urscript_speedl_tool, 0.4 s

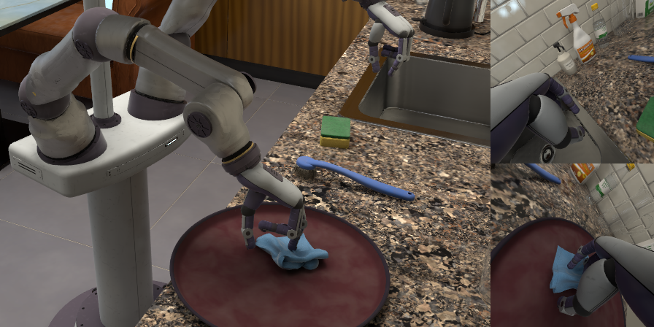R 70 669 866, -6 97 -22, 100 6 -2, 30, tips 16 16 137, 26 88 139, 6 36 98, -11 31 88. L 350 562 1398, -4 99 -15, -80 6 59, 8, tips 17 -27 137, 24 -68 138, 5 -36 99, -11 -31 89. Camera 694, 2 51 86, 100 -4 0

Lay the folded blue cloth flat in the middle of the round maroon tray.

speedl(in_tool([-0.013, 0.002, -0.045, -0.22, 0.03, 0.06]), a=5) # right
rq_move(190) # right
set_thumb([0.000, 0.000, 0.000]) # right
set_index([0.000, 0.000, -0.002]) # right
set_middle([0.000, 0.000, 0.000]) # right
set_ring([0.000, 0.000, 0.000]) # right
speedl(in_tool([0.001, 0.000, 0.000, 0.00, 0.00, 0.00]), a=5) # left
rq_move(235) # left
set_thumb([0.000, 0.000, 0.000]) # left
set_index([0.000, 0.000, 0.000]) # left
set_middle([0.000, 0.000, 0.000]) # left
set_ring([0.000, 0.000, 0.000]) # left
